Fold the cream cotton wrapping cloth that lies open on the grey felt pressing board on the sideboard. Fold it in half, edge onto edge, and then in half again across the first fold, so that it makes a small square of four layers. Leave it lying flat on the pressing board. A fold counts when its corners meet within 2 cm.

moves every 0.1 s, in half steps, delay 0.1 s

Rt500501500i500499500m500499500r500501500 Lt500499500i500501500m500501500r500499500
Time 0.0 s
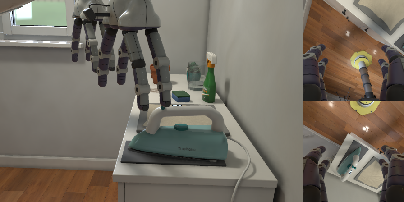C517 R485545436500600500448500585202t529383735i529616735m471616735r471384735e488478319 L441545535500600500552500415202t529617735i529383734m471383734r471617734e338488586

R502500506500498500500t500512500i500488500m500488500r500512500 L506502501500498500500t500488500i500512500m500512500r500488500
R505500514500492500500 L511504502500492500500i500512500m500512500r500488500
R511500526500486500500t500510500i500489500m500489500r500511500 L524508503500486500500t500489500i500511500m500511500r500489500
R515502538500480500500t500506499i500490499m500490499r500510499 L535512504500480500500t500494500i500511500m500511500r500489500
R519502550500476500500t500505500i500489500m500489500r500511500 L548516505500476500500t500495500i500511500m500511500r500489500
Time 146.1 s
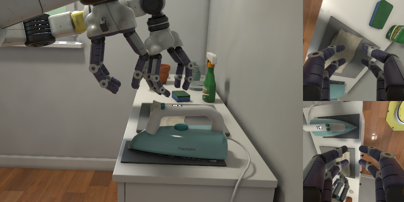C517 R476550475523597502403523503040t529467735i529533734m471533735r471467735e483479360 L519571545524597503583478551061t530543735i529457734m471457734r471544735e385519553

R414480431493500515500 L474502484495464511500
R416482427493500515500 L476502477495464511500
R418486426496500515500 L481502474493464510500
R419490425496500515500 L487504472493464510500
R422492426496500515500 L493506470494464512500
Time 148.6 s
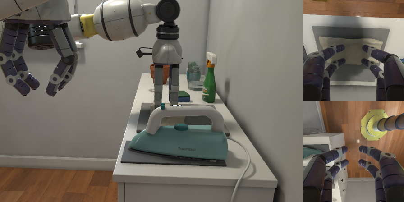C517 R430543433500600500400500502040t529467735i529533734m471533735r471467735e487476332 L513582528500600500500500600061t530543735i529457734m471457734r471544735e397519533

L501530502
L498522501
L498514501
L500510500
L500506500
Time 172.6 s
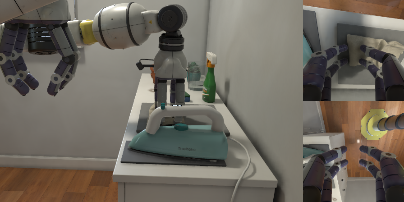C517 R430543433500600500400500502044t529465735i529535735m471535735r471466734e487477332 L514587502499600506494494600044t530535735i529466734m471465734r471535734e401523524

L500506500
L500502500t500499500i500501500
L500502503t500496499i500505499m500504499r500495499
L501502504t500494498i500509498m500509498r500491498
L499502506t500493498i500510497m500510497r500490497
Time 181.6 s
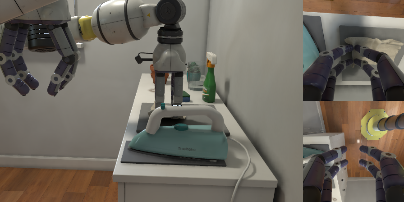C517 R430543433500600500400500502044t529465735i529535735m471535735r471466734e487477332 L513581500500600503499497600000t530514734i529489733m471487734r471513733e401521525

L497500475
L497500475497500502500
L498498480496502501500
L500498486
L499500491
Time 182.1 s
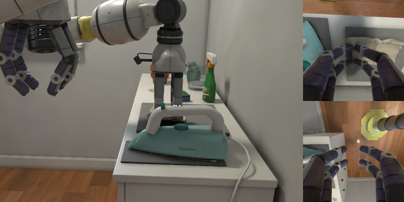C517 R430543433500600500400500502044t529465735i529535735m471535735r471466734e487477332 L512581494500600501500499600000t530514734i529489733m471487734r471513733e401521524

L498500494498500501500
hold
hold
hold
hold
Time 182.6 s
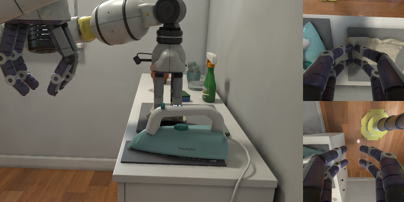C517 R430543433500600500400500502044t529465735i529535735m471535735r471466734e487477332 L512581492500600500501500600000t530514734i529489733m471487734r471513733e401521524

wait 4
L501494504
L500486507497500500500
L500478514494500499500
L501472522494500499500
L501466532493500500500
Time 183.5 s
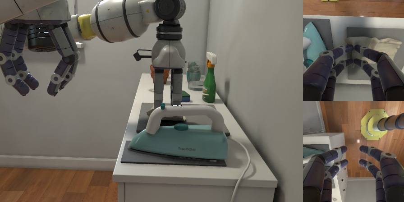C517 R430543433500600500400500502044t529465735i529535735m471535735r471466734e487477332 L512578494500600498501502600000t530514734i529489733m471487734r471513733e401520525

L501464539488500501500
L499468547486500500500
L500476552486500500500
L501482556484500499500
L501486556484500499500
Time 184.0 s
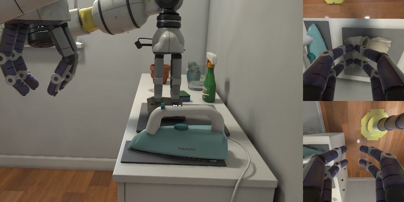C517 R430543433500600500400500502044t529465735i529535735m471535735r471466734e487477332 L512570505500599486501514599000t530514734i529489733m471487734r471513733e399516528

L501494556487498499500
L502502558490498500500
L502510558491500501500
L501516556493500500500
L502522550496500498500
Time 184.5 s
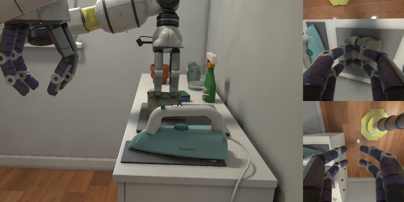C517 R430543433500600500400500502044t529465735i529535735m471535735r471466734e487477332 L512570520499596474501526596000t530514734i529489733m471487734r471513733e398514530

L502528548499500498500
L501532543
L504534539504498499500
L503534532509498499500
L503532525
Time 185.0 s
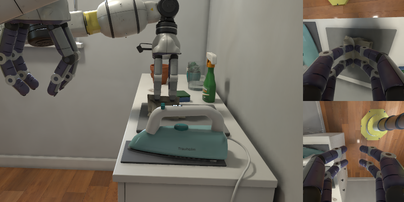C517 R430543433500600500400500502044t529465735i529535735m471535735r471466734e487477332 L512578531500596472501528596000t530514734i529489733m471487734r471513733e399515529

L503526515507500500500
L502522513507500500500
L503516508
L501510504504500499500
L500504503
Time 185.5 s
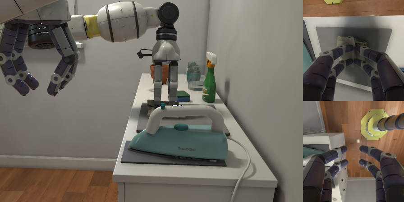C517 R430543433500600500400500502044t529465735i529535735m471535735r471466734e487477332 L513584535500597476501524597000t530514734i529489733m471487734r471513733e399518530

hold
hold
hold
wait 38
L495504503501500502500
L489506505503500505500
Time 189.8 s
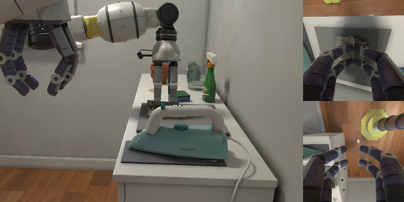C517 R430543433500600500400500502044t529465735i529535735m471535735r471466734e487477332 L512584535500597477501523597000t530514734i529489733m471487734r471513733e398518531

L486510505
L486512500
L487514502
L491514501
L496512498
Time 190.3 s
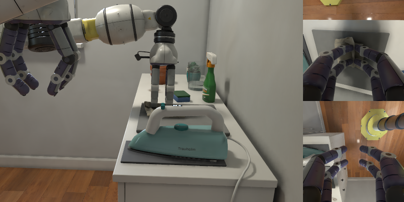C517 R430543433500600500400500502044t529465735i529535735m471535735r471466734e487477332 L509586536498598480500520598000t530514734i529489733m471487734r471513733e395522537

L499510498
L500506500
Lt500495498
L503502500
hold
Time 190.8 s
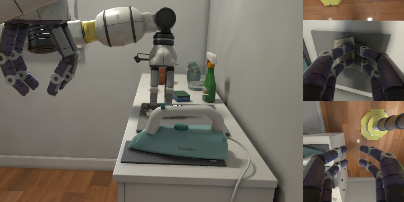C517 R430543433500600500400500502044t529465735i529535735m471535735r471466734e487477332 L509588536498598479500521598000t530514734i529489733m471487734r471513733e395523538

L507502500
L512502499
L513502498
L512502499
L514502500
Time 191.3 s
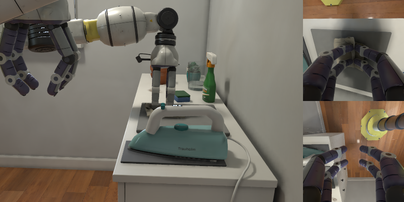C517 R430543433500600500400500502044t529465735i529535735m471535735r471466734e487477332 L510588536497598478500522598000t530514734i529489733m471487734r471513733e398521532

L516502501
L516502498
L512502499
hold
L507502503
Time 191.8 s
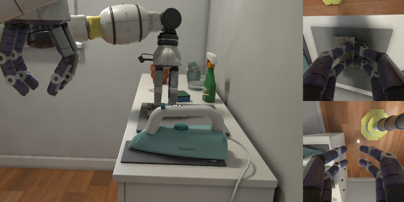C517 R430543433500600500400500502044t529465735i529535735m471535735r471466734e487477332 L513588536498597478500522597000t530514734i529489733m471487734r471513733e403516518

hold
hold
hold
hold
hold
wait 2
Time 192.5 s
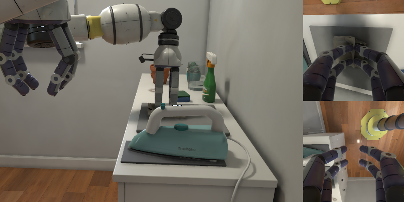C517 R430543433500600500400500502044t529465735i529535735m471535735r471466734e487477332 L513588536498598479500521598000t530514734i529488733m471487734r471513733e403515517

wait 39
Le499504508
Le497506512
L503504500502500499500e494508516
L504504499e495510521
L506504501504500499500e495508511
L508504501504500499500e503502498
L510504500504500499500e506496481
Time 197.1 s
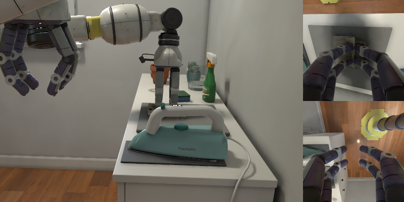C517 R430543433500600500400500502044t529465735i529535735m471535735r471466734e487477332 L514589536498598482500518598000t530514733i529488733m471487734r471513733e403516519

R500500500 L510502500504500499500e509492474
L508502501504500499500e503498488
L508504501e497508512
L504504502502500499500e495508513
L504502502e497506512
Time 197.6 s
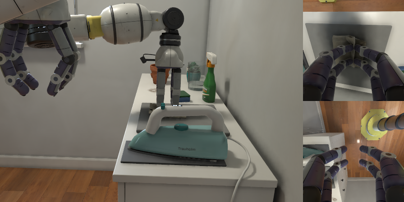C517 R430543433500600500400500502044t529465735i529535735m471535735r471466734e487477332 L515589536499599485500515599000t530513733i529488733m471487734r471513733e404515516

L506496501500500497500e493510527
L504492502e484516543
L501494502500502497500
hold
hold
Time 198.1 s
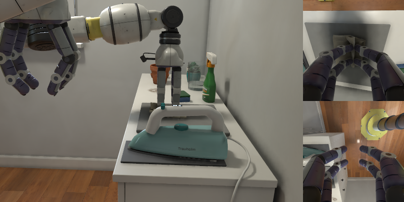C517 R430543433500600500400500502044t529465735i529535735m471535735r471466734e487476332 L516587536500599486501514599000t530514734i529488733m471487734r471513733e402518523

hold
L498500501
hold
hold
hold
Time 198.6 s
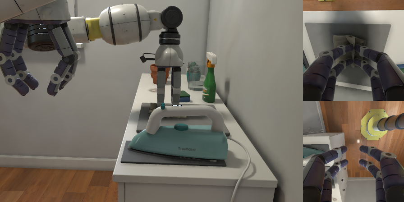C517 R430543433500600500400500502044t529465735i529535735m471535735r471466734e487477332 L516588536500599486501514599000t530514734i529488733m471487734r471513733e401518524

hold
hold
hold
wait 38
L503498500504498499500
L504498499508498497500
